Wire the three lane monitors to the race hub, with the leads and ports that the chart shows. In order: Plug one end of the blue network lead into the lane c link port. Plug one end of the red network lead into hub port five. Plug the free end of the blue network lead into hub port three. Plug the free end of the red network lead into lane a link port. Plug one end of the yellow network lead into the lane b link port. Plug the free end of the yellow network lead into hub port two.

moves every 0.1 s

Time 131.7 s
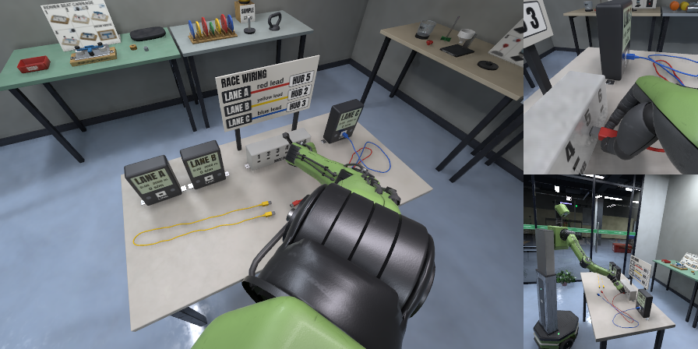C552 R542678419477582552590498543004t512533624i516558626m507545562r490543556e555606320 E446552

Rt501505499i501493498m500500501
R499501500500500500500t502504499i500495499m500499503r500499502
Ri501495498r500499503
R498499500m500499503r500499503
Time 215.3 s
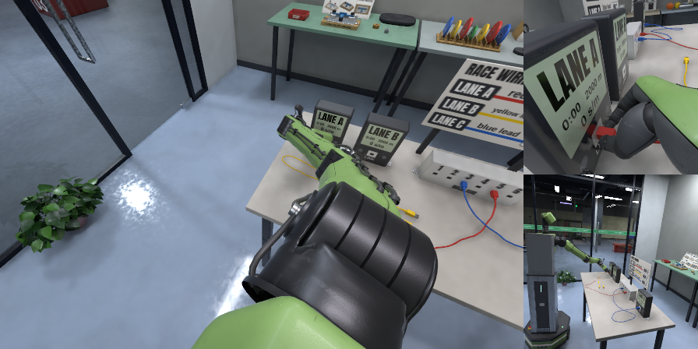C552 R564656413531576557590494458003t516535624i517559626m506545563r490543555e547600329 E446552

R498500496t504510497i501486495
R498500495500500499500t503510497i501487495
Ri502488496
R498499497t501510497
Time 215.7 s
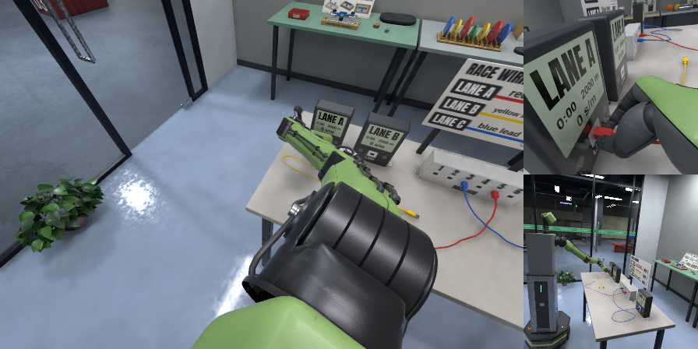C552 R564656411532576557590493458003t519533625i516558625m506545563r490543555e549600328 E446552

Rt500510497i502490496
hold
Rt500507498i501492498
Rt500503499i500497499
Rt500499500i500501500
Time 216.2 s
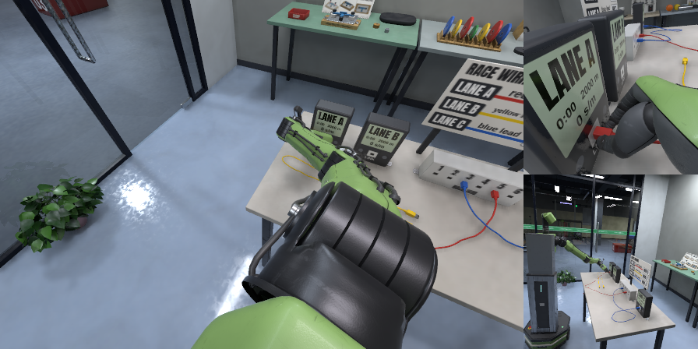C552 R564656411532576557590493458004t519533625i516559626m506545563r490543555e549600328 E446552

Rt500498500i500502500
Rt500497500i499503500
R499500499t500496500i499504500
Rt498491500i499510500m500499505r500498504
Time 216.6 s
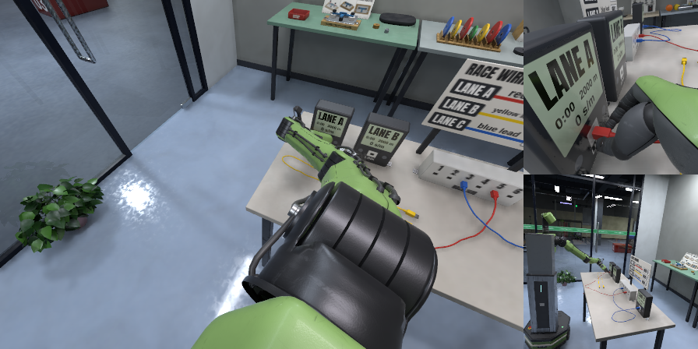C552 R564655411532576557590494457009t519530625i515562626m506545563r490543555e549600328 E446552

Rm500499504r500499505
Rt497495500m500499508r500500506
Rm500500505r500499506
Rr500499505
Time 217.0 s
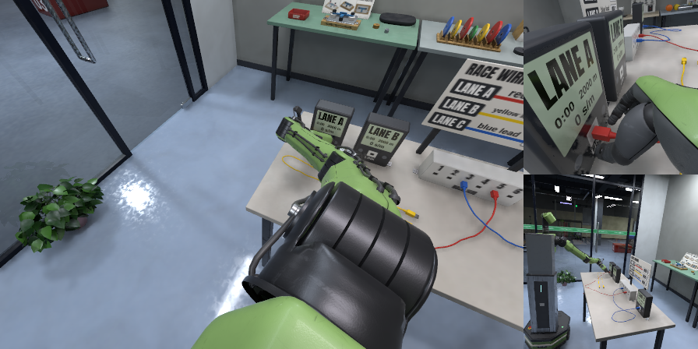C552 R564656411532576557590493457020t516523625i515571626m506543570r490542562e549600328 E446552

Rm500500502r500498504
Rm500500502
Rm500500502
R500499499m500500502
R497497495500501499500m500500502
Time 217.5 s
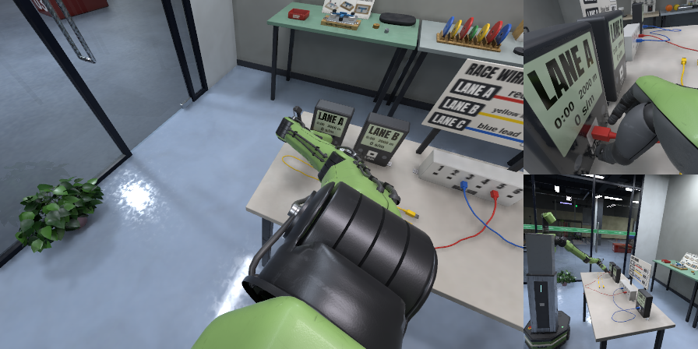C552 R563655411533575557590493457020t515522625i515571626m507543573r490540566e549600328 E446552

R495494491500501498500
R493492489500500497500
R494491489498499496500
R495491491493496495500
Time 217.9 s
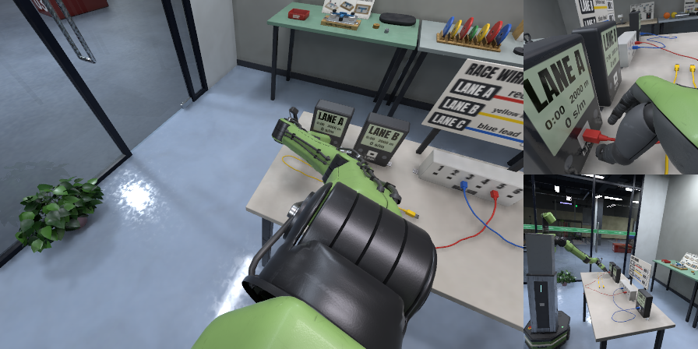C552 R561652407536575556590488458020t515522625i515571626m507543574r490540566e551601327 E446552

R497492493488493494500
R496492493485491494500
R495493492484490494500
R495494492485490494500
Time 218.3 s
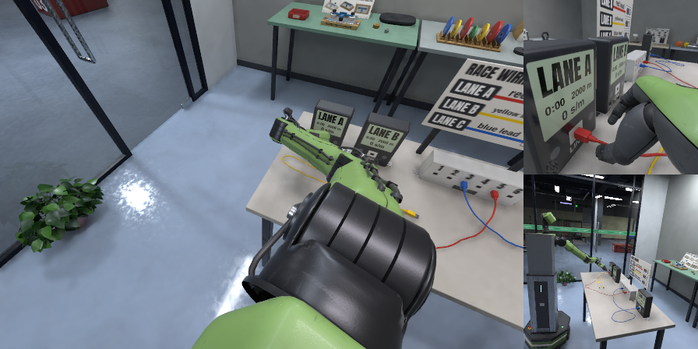C552 R560649403537582544593473474020t515522625i515571626m507543574r490540566e553600326 E446552

R496494492485490494500
R496495492485490494500
R495496492485490494500
R494496492485490495500
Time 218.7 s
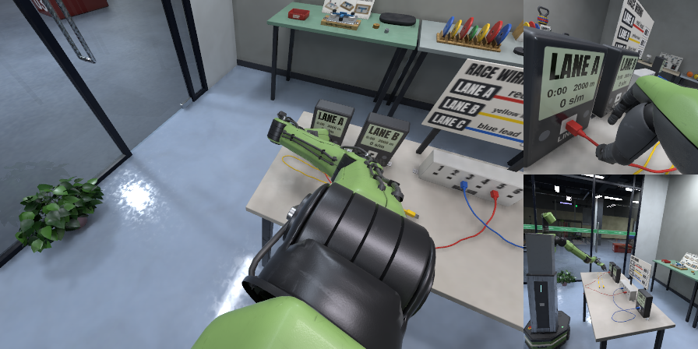C552 R558647399538587531592461495020t515522625i515571626m507543574r490540566e556599326 E446552

R494496492485490495500
R494497492485490495500
R494497492485490495500
R494498492485490495500
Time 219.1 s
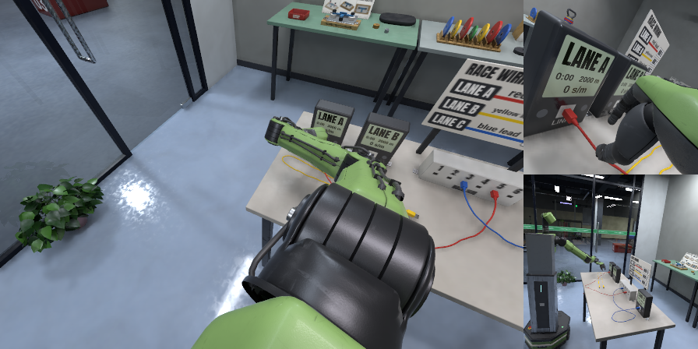C552 R556646395542589518588456517020t515522625i515571626m507543574r490540566e557598326 E446552

R494498492485489495500
R494499491485489495500
R493499491486489495500
R493500491486489496500
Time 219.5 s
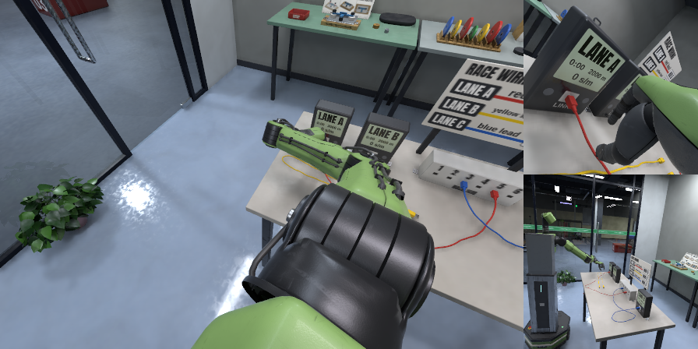C552 R554645391546588507580455540020t515522625i515571626m507543574r490540566e559598325 E446552

R494500491485489495500
R494501492485489495500
R493501492486489496500
R492501491486489496500
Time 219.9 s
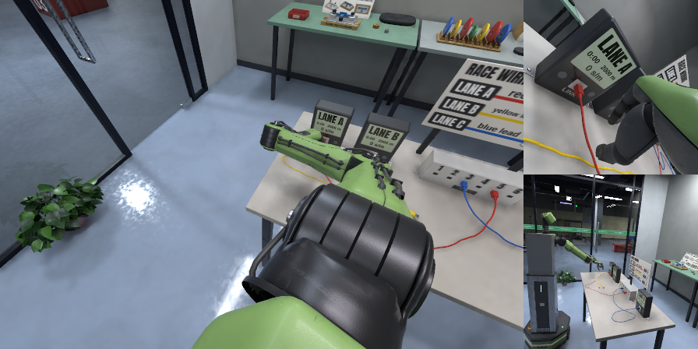C552 R551645388552585497569460561020t515522625i515571626m507543574r490540566e560598324 E446552

R492501491486488496500
R493502491486488496500
R494502492487489496500
R496502494491494497500
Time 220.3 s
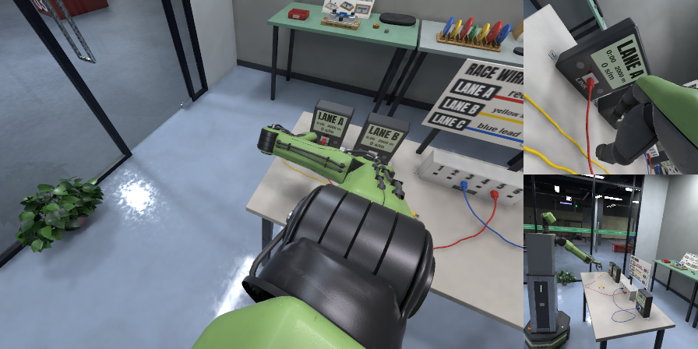C552 R549646384558580490556470577020t515522625i515571626m507543574r490540566e561599323 E446552

hold
R499500500500500500500
hold
hold
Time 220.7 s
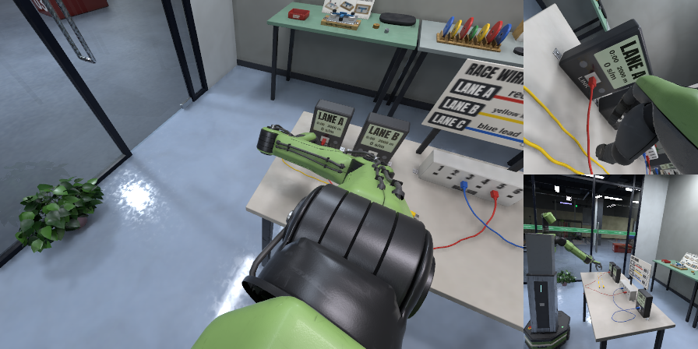C552 R549646384559580489555471578020t515522625i515571626m507543574r490540566e561599323 E446552

B493500505
B482500513
B468499523
B456499532
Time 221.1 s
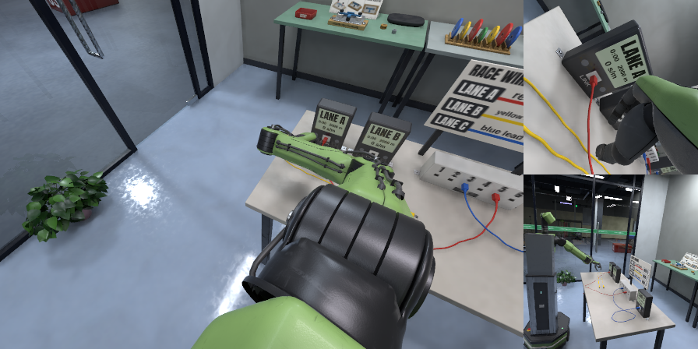C552 R549646384559580489555470578020t515522625i515571626m507543574r490540566e561599323 E446552

B446498538
R500499499 B439498543
B435497547
B433497549
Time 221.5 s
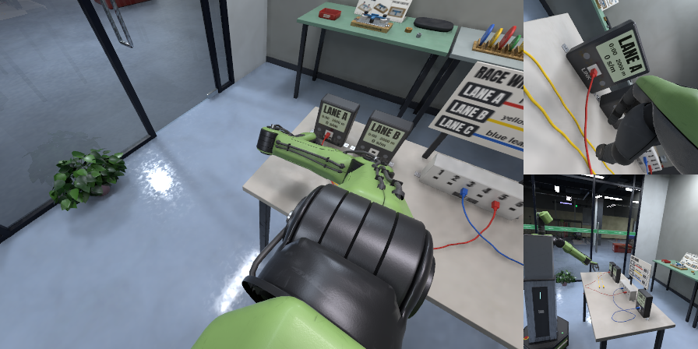C552 R549646384559580489555470578020t515522625i515571626m507543574r490540566e560599324 E446552

B434497547
B438497543
B446498538
B456498531
